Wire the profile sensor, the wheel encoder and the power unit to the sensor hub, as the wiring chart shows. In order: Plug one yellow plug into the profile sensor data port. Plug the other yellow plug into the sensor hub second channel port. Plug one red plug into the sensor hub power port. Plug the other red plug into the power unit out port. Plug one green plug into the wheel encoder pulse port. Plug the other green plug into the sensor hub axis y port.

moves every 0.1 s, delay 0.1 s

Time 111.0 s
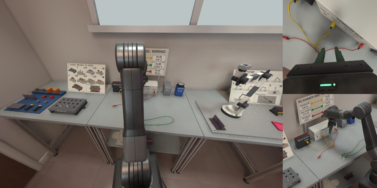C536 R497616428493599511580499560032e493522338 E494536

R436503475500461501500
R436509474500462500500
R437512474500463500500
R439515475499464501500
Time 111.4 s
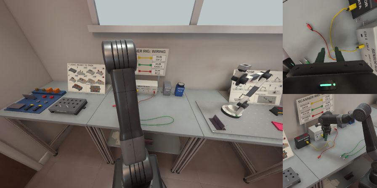C536 R469618418488599505535499594032e484519332 E494536

R443518477499466501500
R453522481500474501500
R464524485500482501500
R478523490500491500500
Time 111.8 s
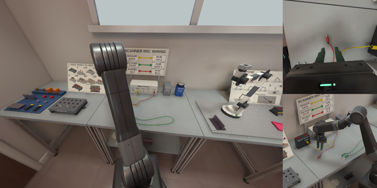C536 R447627409486599499491500600032e475521332 E494536

R489518495
R497510497
hold
R501499499
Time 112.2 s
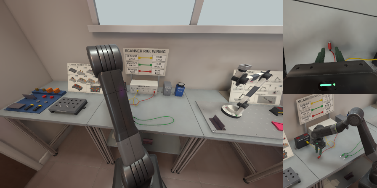C536 R442634407487599498486500599032e471523334 E494536

hold
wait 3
R502499500
hold
hold
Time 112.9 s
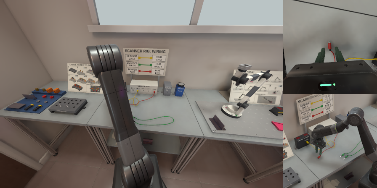C536 R442633408487599498487500599032e471523334 E494536

hold
R501505498
R500511498
R500517499500499500500
R500520499
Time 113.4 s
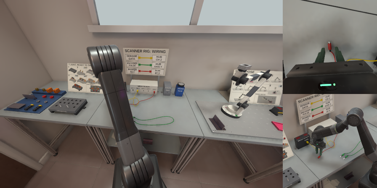C536 R442637407487599498486500599032e471524335 E494536

R501518499
R500514498
R501508498
hold
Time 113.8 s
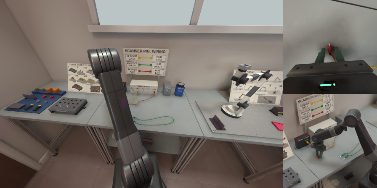C536 R442644407487599498486500599032e469526339 E494536

hold
R500498499500500501480
hold
hold
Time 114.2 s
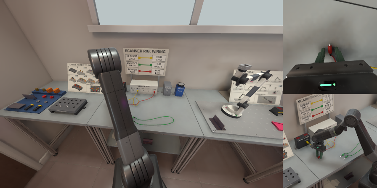C536 R442644407486599498486500599032e469526339 E494536

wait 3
R501500500
R501501500
R501502499
hold
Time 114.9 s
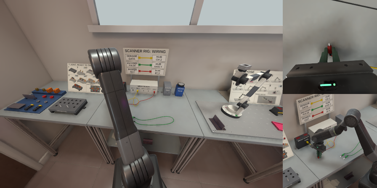C536 R442644407486599498486500599013e469526340 E494536

hold
R502494499500500499493
R503484499500500499493
R506469500500501500493
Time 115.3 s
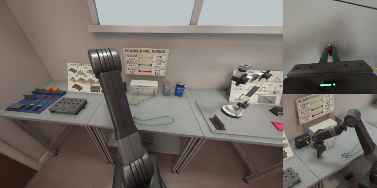C536 R443644407486599498486500599013e469526339 E494536

R512461501500503500500
R527462504500509500500
R542469507500516500500
R554478510500522500500
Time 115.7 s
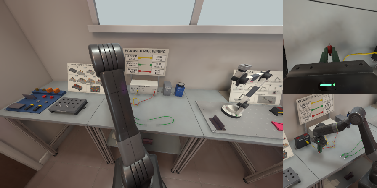C536 R448630408486599499492500600012e475521333 E494536

R560484510500526500500
R562487511500527500500
R562488511500527499500
R562489511500527499500
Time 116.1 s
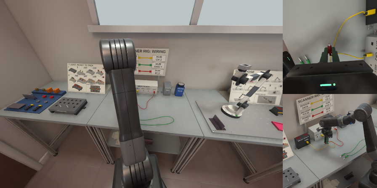C536 R472622413486599504528500596012e485518330 E494536

R562492510500528499500
R563495510500528500500
R563498511500528500500
R563501511500527499500
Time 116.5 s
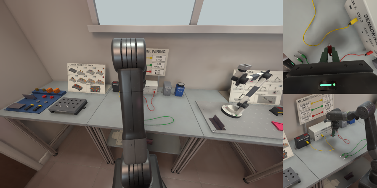C536 R499618417489599509564500577012e493518330 E494536

R563503511500527499500
R563506511500528499500
R563509510500528499500
R562511510500527499500
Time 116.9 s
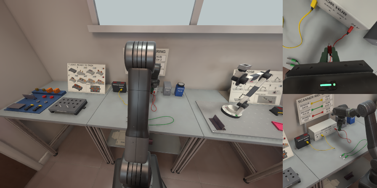C536 R526620422493599512589501545012e502521336 E494536

R561512510500526500500
R559513511500526500500
R555513511500524499500
R542516515501518499500
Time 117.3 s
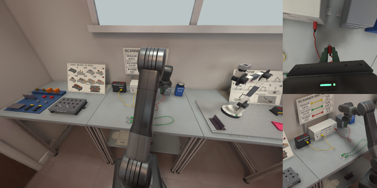C536 R552625427498599513600501507012e513528345 E494536

R526518518501511499500
R512517518500505499500
R504513514
R500507508
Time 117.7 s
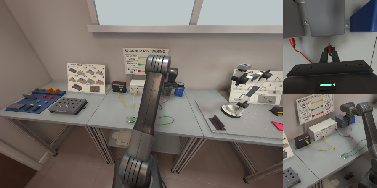C536 R566633434501599513599500488012e520536354 E494536

R499501502501500500500
hold
hold
hold
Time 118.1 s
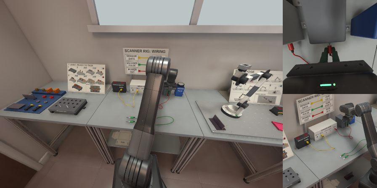C536 R566635436502599513599500488012e521538356 E494536

hold
R498499499
R497499499
hold
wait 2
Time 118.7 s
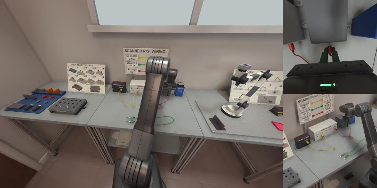C536 R565635436502599513599500488012e521538356 E494536

R500499504
R502499508
R502499509
R501499508
R500498510
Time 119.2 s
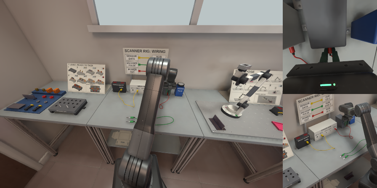C536 R566635439501599513599500488012e521540358 E494536

R500499511
R500499510
hold
hold
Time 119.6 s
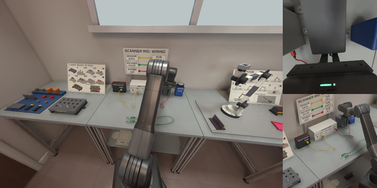C536 R567635442501599512599500488012e522543361 E494536

R499499501
R499499498
hold
hold
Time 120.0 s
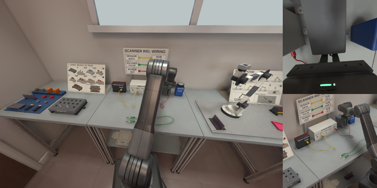C536 R567635442502599513599500488012e522542360 E494536

R498499498500500500520
hold
hold
hold
hold
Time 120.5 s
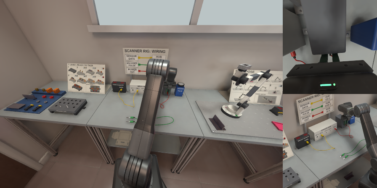C536 R566635442502599513599500488023e521541360 E494536

hold
R500499499
hold
hold
hold
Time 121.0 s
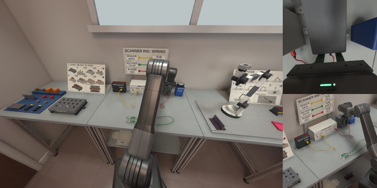C536 R566635441502599513599500488032e521541360 E494536

R499490497
R497481493500499500500
R491471485500496500500
R482468477500490500500
R467471468500480500500
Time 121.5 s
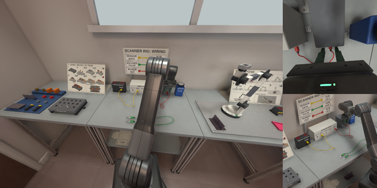C536 R565628438501599513600500490032e520537356 E494536

R454479462500472500500
R446484458500467500500
R444486456500465500500
R443490456500465500500
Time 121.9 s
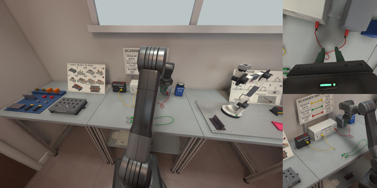C536 R548618424496599513596500527032e511524340 E494536

R443494455499465500500
R443499455499464500500
R443503455500464500500
R444508455500465501500
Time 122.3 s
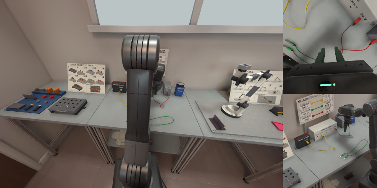C536 R524616406491599510570499572032e501515322 E494536

R445513455499465501500
R446516457499466501500
R448517459500468500500
R455521464500474500500
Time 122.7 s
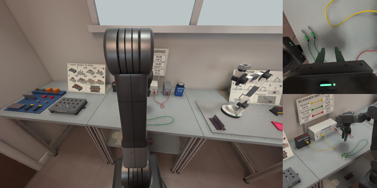C536 R500621387487599504526500597032e495511309 E494536

R465525471500481501500
R478525483499490501500
R489520491
R496511497
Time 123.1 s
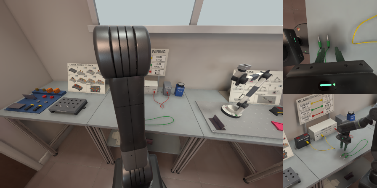C536 R485630375486599500497500600032e492511306 E494536

hold
R500500500
hold
hold
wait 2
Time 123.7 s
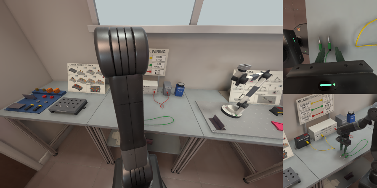C536 R484633375486599499497500600032e491511308 E494536

R501500500
hold
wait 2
R500506499
R500512499
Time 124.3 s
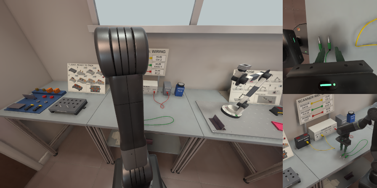C536 R485634375486599499497500600032e491511308 E494536

R499517499
R499520499
R499519498
R500514499
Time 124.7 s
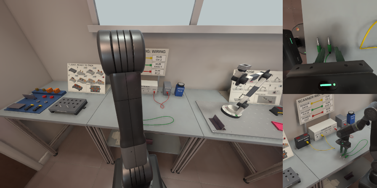C536 R484641374486599499497500600032e490512313 E494536

R500507499501499500500
hold
R500500499500500500500
R500500500500501500480
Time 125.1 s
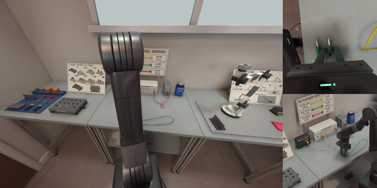C536 R484644374486599500496500600032e489513317 E494536

hold
hold
hold
hold
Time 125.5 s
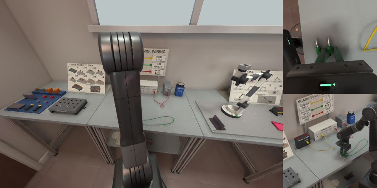C536 R484644374486599500497500600018e489513317 E494536

hold
hold
R500501499
R500502499
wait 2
R501494500500500500493
R503484500500500500493
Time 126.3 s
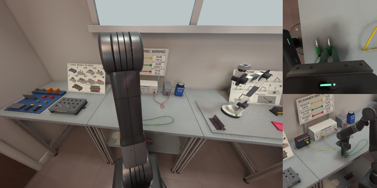C536 R484644374486599500497500600013e489513317 E494536

R506471501500500500493
R510463504500502500500
R522464510500508500500
R536470516500515500500
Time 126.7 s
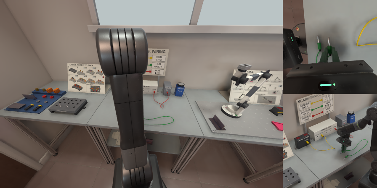C536 R487634375486599500498499600012e492511308 E494536

R547478521499521500500
R553483524499524500500
R555487525500526499500
R556488525500526499500
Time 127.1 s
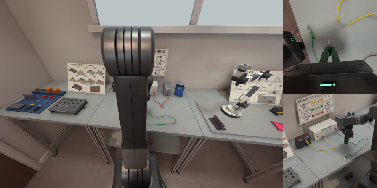C536 R505623383486599503526500597012e496511308 E494536

R556490524500526499500
R557493525500527499500
R557496525500527499500
R557498525500526499500
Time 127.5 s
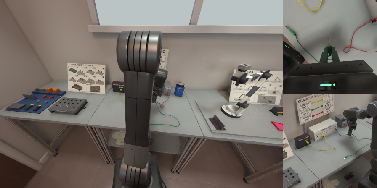C536 R529619394489599508561500579012e502513317 E494536

R557501525500526499500
R556504525501527499500
R556508525501527500500
R556510524500526500500
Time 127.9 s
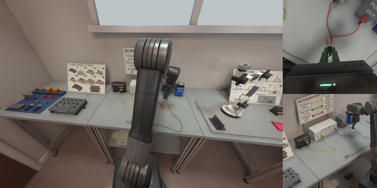C536 R553619404493599512587500550012e512519328 E494536

R556511524500526499500
R555512524500526499500
R552513523501524499500
R547514523501522499500
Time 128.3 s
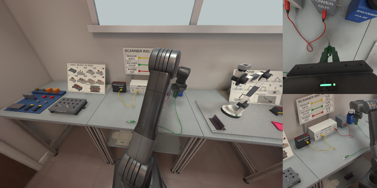C536 R578624415498599513599501513012e525528342 E494536

R534516524501516499500
R521518523500510500500
R509516520
R503512515
